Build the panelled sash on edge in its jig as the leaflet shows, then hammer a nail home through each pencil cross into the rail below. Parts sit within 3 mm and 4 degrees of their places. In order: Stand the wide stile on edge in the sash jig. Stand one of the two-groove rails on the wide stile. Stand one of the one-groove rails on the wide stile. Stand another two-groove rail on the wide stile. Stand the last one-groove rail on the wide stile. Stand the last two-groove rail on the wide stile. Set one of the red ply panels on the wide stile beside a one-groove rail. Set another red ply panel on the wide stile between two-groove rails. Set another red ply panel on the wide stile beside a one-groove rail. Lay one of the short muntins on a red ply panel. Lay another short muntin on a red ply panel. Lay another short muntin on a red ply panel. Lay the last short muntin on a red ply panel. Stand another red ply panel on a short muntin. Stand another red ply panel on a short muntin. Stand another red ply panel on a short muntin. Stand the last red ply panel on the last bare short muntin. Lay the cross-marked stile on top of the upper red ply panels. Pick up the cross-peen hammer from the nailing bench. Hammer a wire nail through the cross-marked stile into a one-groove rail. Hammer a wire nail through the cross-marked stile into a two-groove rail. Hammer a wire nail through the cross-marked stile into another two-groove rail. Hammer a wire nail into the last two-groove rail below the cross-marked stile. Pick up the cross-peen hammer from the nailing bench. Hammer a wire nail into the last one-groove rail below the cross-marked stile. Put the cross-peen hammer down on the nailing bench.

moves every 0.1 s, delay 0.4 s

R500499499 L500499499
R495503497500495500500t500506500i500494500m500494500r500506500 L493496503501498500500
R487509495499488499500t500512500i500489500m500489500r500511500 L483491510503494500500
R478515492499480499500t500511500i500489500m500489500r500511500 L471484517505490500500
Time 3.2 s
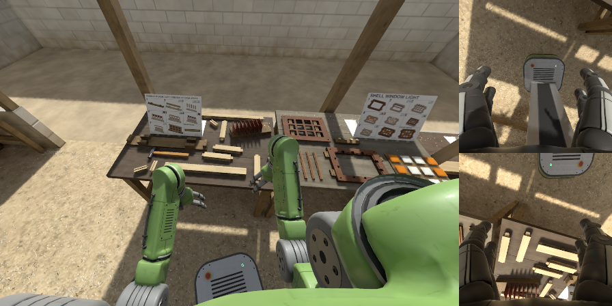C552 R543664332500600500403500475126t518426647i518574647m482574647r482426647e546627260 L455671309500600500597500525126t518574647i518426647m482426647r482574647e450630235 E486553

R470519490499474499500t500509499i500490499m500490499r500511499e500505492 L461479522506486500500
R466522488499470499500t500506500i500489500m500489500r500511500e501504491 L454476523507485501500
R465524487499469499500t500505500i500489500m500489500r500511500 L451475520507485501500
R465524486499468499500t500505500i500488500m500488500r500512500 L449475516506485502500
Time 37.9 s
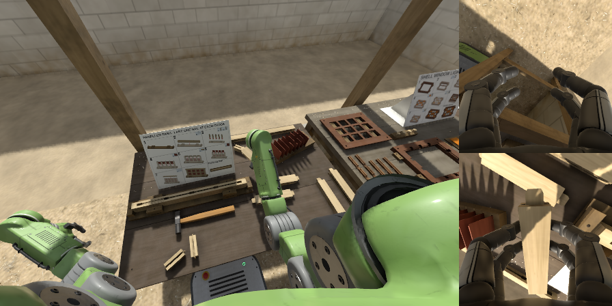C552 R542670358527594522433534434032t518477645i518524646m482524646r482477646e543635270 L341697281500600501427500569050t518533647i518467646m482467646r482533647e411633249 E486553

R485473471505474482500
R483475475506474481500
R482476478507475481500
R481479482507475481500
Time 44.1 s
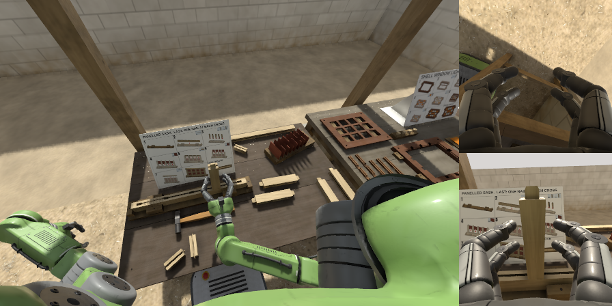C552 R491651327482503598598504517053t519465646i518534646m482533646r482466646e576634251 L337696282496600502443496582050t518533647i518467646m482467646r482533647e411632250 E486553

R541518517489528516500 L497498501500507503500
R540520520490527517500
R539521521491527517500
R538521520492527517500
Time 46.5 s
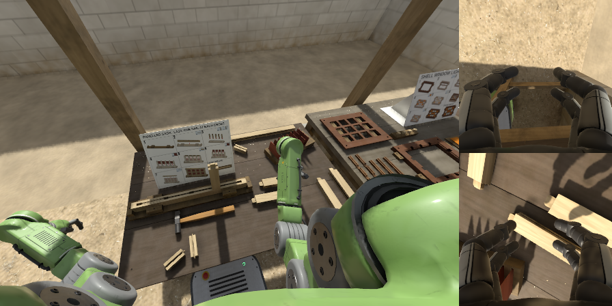C552 R578678351524597501419520445056t519464647i518536647m482536647r482464647e552635280 L332696284487599506475491596050t518533647i518467646m482467646r482533647e411633249 E486553

R506501516502506505500
hold
hold
R499500499501500499500
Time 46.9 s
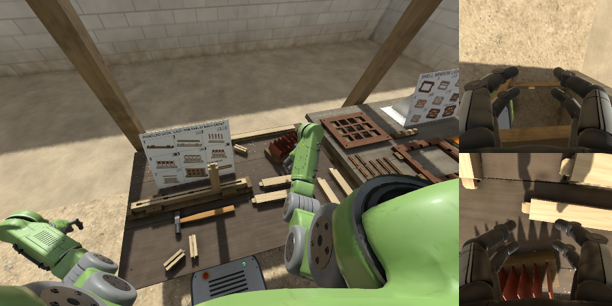C553 R586680367502600498404501471056t519464647i518536647m482536647r482464647e561629297 L332696284486599505475491596050t518533647i518467646m482467646r482533647e411633249 E486553

hold
hold
hold
hold
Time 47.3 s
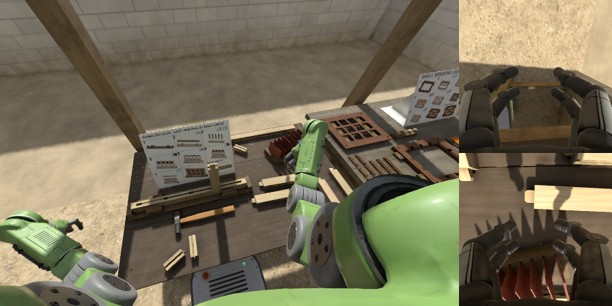C552 R587680370499600500403499475056t519464647i518536647m482536647r482464647e562629298 L332696284486599506475491596050t518533647i518467646m482467646r482533647e411633249 E486553

B497498500
B489493500
B477485500
B465477499
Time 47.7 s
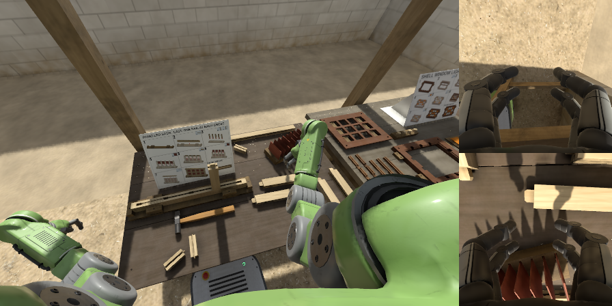C553 R587681370500600500403500475056t519464647i518536647m482536647r482464647e562629298 L332696284486599505475491596050t518533647i518467646m482467646r482533647e411633249 E486553

B456470499
R505499496 B449466499
B446465500
B447466500
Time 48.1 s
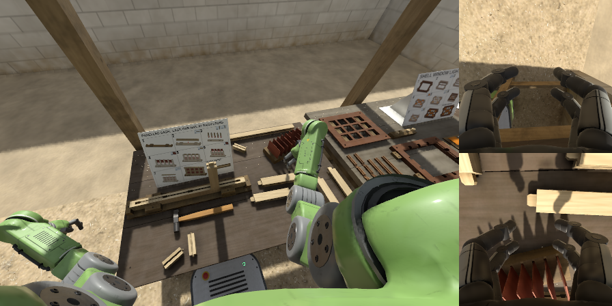C553 R588681368500600500403500475056t519464647i518536647m482536647r482464647e566629294 L333697283487599505475492596050t518533647i518467646m482467646r482533647e415633245 E486553

B452468500
B459472499
B468479499
B479487500
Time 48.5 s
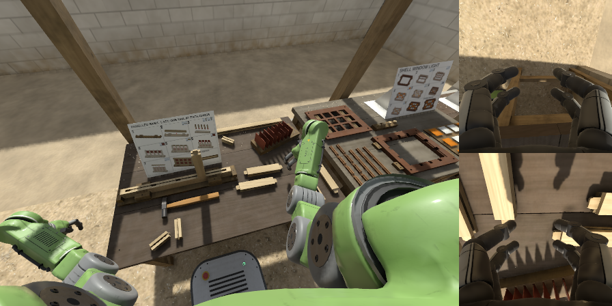C552 R587681370500600500403500475056t519464647i518536647m482536647r482464647e563629296 L331695284486599506475491596050t518533647i518467646m482467646r482533647e412633247 E486553

hold
hold
hold
hold
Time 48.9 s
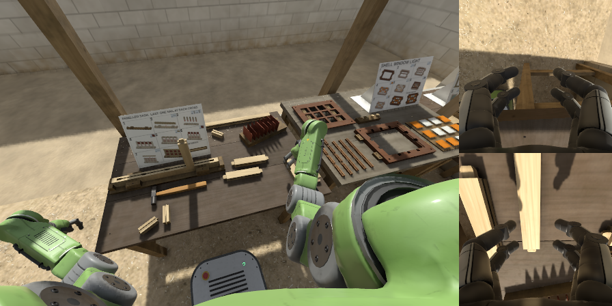C552 R586681370499600500403499475056t519464647i518536647m482536647r482464647e561629299 L331695285486599506475491596050t518533647i518467646m482467646r482533647e410633250 E486553

hold
hold
hold
hold
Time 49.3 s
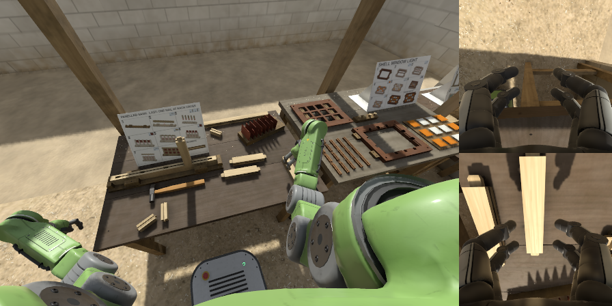C553 R587681370500600500403500475056t519464647i518536647m482536647r482464647e562629298 L332696284487599505475491596050t518533647i518467646m482467646r482533647e411632249 E486553

hold
hold
R500501499
R502511499
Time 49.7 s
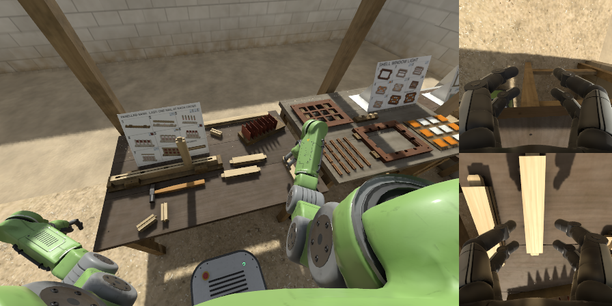C552 R587681370500600500403500475056t519464647i518536647m482536647r482464647e561629298 L332696284486599506475491596050t518533647i518467646m482467646r482533647e410633249 E486553

R503522499500501500500
R502527500
R501525500
R500522500
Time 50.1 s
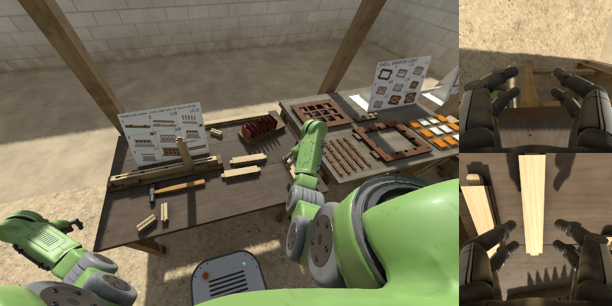C553 R587681370500600500403500475056t519464647i518536647m482536647r482464647e562630298 L332696284487599505475491596050t518533647i518467646m482467646r482533647e411633249 E486553

R500519499
R500512499
hold
hold
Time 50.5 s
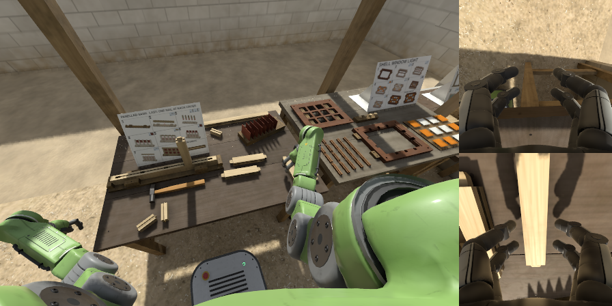C553 R588692370500600499403500475056t519464647i518536647m482536647r482464647e562632298 L332696284486599506475491596050t518533647i518467646m482467646r482533647e411633249 E486553

hold
Rt500505500i500495500m500495500r500505500
hold
Rt500505500i500495500m500495500r500505500
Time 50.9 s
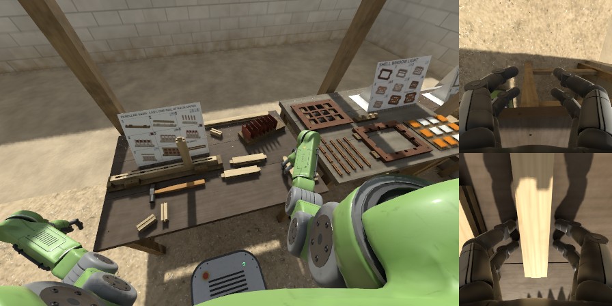C552 R588696370500600500403500475056t519464647i518536647m482536647r482464647e562632298 L332696284486599506475491596050t518533647i518467646m482467646r482533647e411633249 E486553

Rt500506500i500494500m500495500r500505500
Rt500506500i500494500m500495500r500505500
Rt500506500i500494500m500495500r500505500
Rt500500499i500494500m500495500r500505500
Ri500499500m500499500r500505500
